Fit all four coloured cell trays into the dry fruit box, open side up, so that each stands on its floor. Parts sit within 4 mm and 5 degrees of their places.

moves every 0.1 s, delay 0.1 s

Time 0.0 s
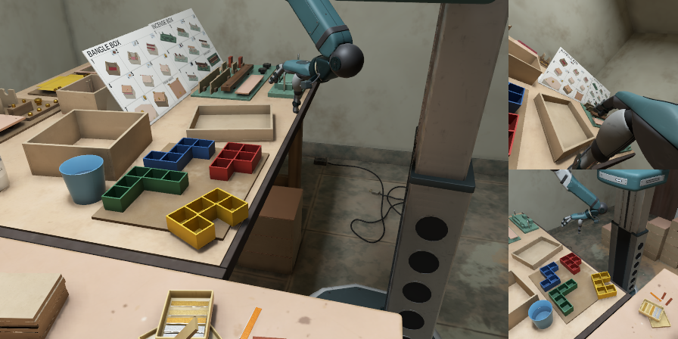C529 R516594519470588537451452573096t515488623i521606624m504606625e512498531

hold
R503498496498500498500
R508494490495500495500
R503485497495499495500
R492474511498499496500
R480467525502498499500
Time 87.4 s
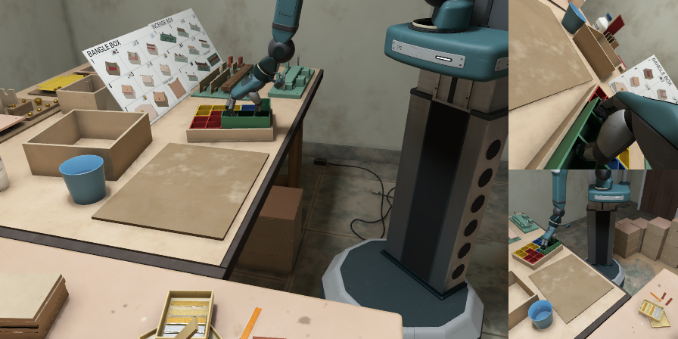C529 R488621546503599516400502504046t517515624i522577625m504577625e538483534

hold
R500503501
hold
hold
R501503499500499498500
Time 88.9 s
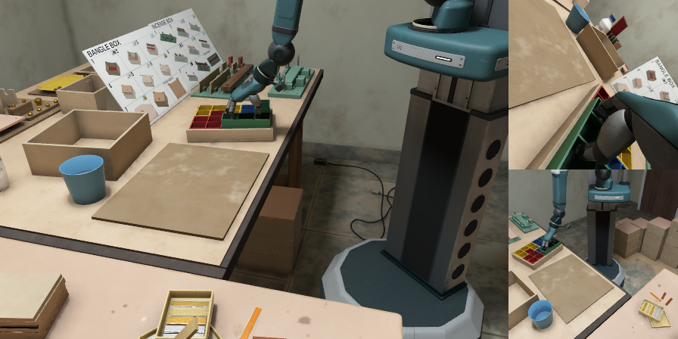C529 R488623545503598517400503501046t517515624i522577625m504577625e538484534

hold
hold
R500500501
hold
R499500501
hold
R500500501
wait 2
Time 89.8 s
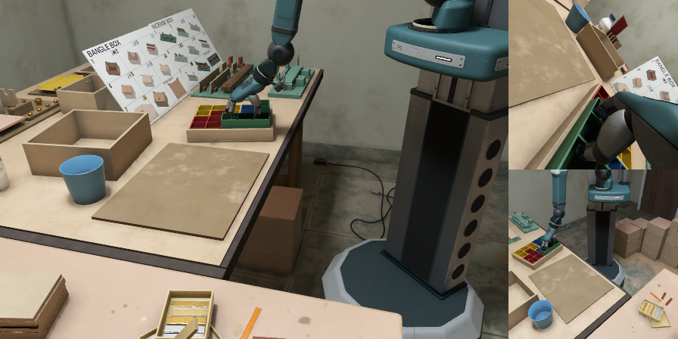C529 R488623546503598518400503502046t516515624i522577625m504577625e538485534

R500491500
R500484500
R500487500
hold
hold
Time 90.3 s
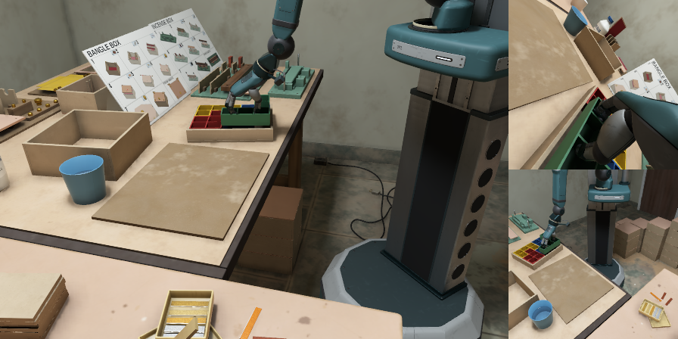C529 R487618546503598518400503501046t516515624i522577625m504577625e540481533

R500500501t502543485
hold
hold
R501501501499501499500
R501503501499501498500
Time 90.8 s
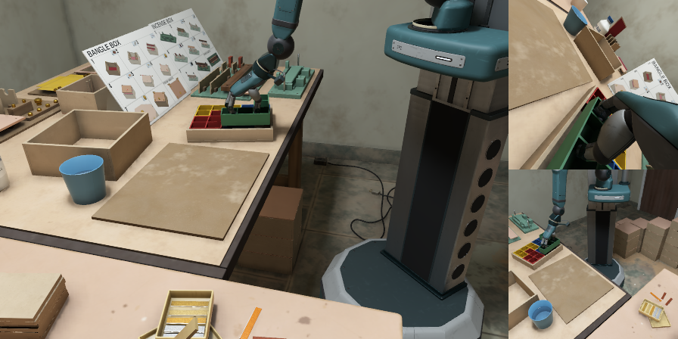C529 R488619546504598517400504502046t515516624i522577625m504577626e540481534

R500505500
R500505500
R500506500
R501507500
R501508500
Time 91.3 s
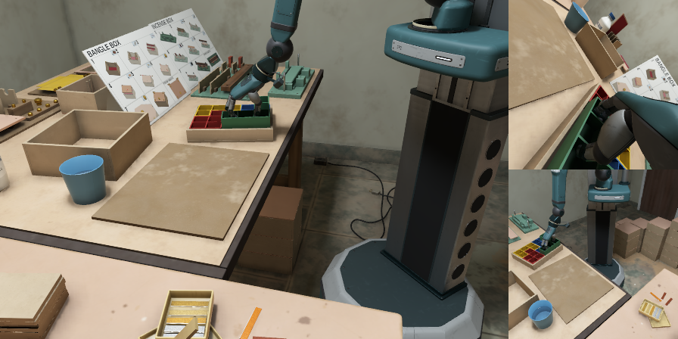C529 R488621546505598517400505502046t515516624i522577625m504577625e539483534

R501510500
hold
hold
hold
R500506499499501499500
R500506497
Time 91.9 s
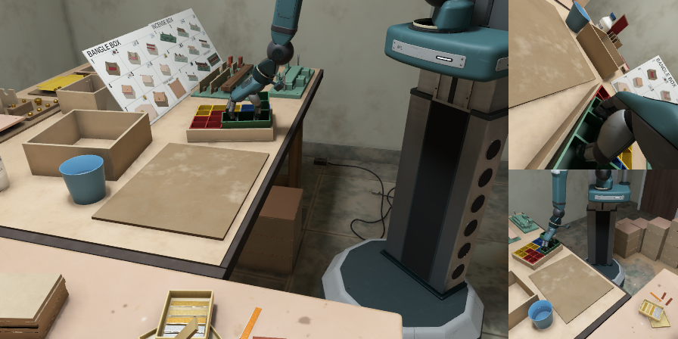C529 R488623546504598517400504502046t515515624i522576625m504577625e538484534

R501505497498501499500
R501505497
R501505497499501500500
R501505497499501500500
R501504498
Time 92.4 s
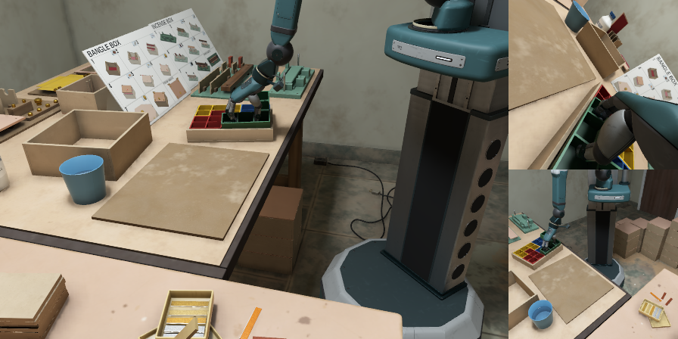C529 R488624545505599516400504503046t515516624i522577625m504577626e537485534

hold
Rt504540487i498473493m501485496
R501500499t504533491i498478495m501488497
R501501500t503525495i498483497m501490498
R500501501t503517497i499488498m501493498
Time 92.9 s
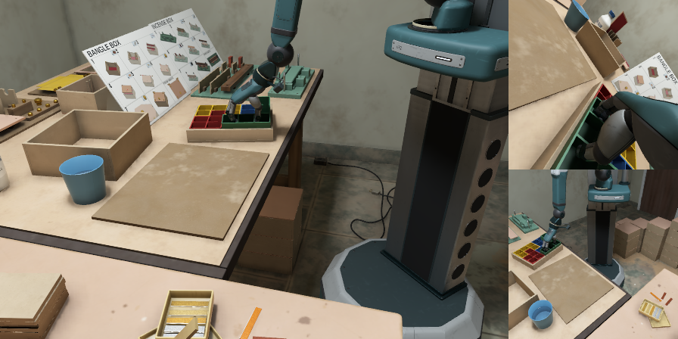C529 R488624545505599515400504504047t515516624i521577625m504578626e537485534

R500501502t502513499i499491499m501494499
R500500502500501500500t502510499i499493499m501495499
R501500502t501509499i500494499m500496499
Rt501508499i500495499
Rt501506499m500497499
Ri500495500
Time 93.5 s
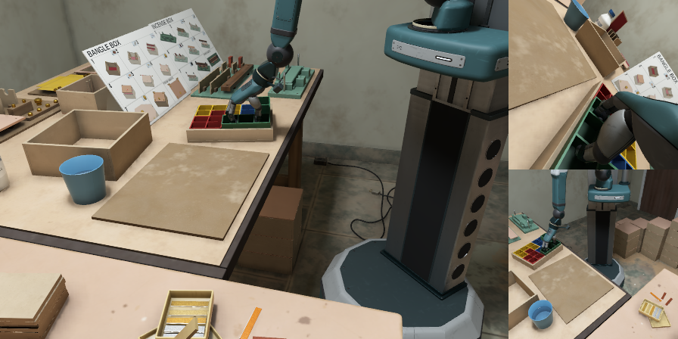C529 R488625545505599515400504504048t516514624i521578625m505578626e537486534

Rt501505500i500496500
hold
R500500501t500504500
R500500501501499500500
Rm499497500
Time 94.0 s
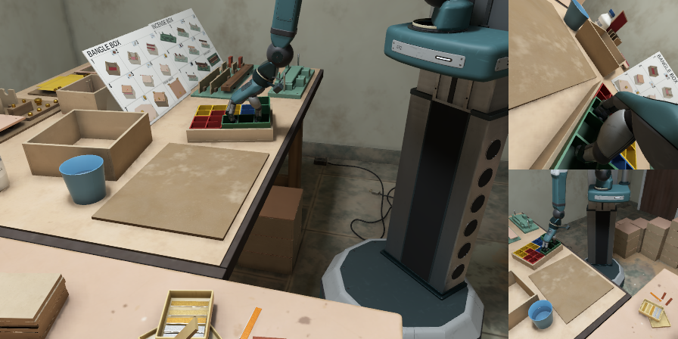C529 R488625546505599515400505504049t516514624i521578625m505578626e537486534

R499499501501499500500i500497500
hold
hold
R500500500
hold
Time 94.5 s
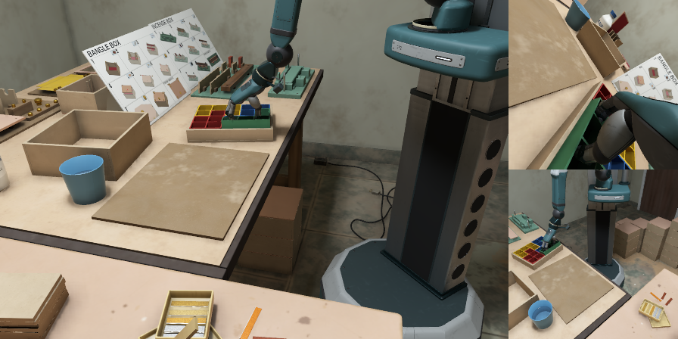C529 R488624546505599516400504503049t516513624i521578626m504578626e537486534

Rt500506499i500496499m500497499
R501502500t500507499
R501504500t500508499
R501505500i500496500
R500506500t500507500
R500507500
